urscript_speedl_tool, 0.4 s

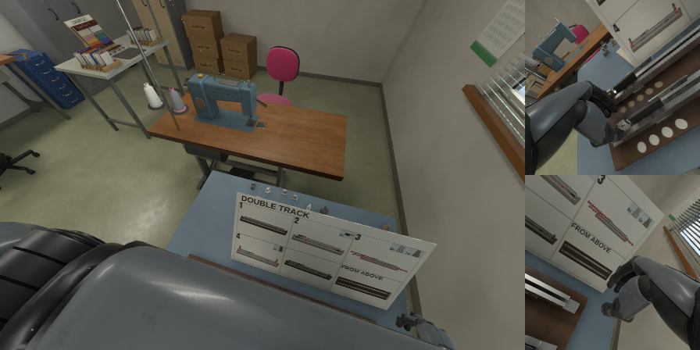R 370 614 -74, 0 100 0, 37 0 93, 29, tips 17 24 123, 26 69 125, 6 70 124, -13 40 66. L -270 695 46, 0 100 0, -30 0 -95, 30, tips 16 -24 123, 26 -70 124, 6 -70 124, -13 -40 67. Base. Camera 743, 0 81 59, 100 0 0

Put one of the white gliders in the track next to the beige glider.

speedl(in_tool([0.000, 0.000, 0.000, 0.00, 0.00, 0.00]), a=5) # right
rq_move(176) # right
set_thumb([0.000, 0.000, 0.000]) # right
set_index([0.000, 0.000, 0.000]) # right
set_middle([0.000, 0.000, 0.000]) # right
set_ring([0.000, 0.000, 0.000]) # right
speedl(in_tool([-0.010, -0.009, -0.062, -0.01, 0.00, 0.03]), a=5) # left
rq_move(178) # left
set_thumb([0.003, -0.001, 0.001]) # left
set_index([0.000, 0.000, 0.000]) # left
set_middle([0.000, 0.000, 0.000]) # left
set_ring([0.000, 0.000, 0.000]) # left
set_base([0.000, 0.000, 0.000])
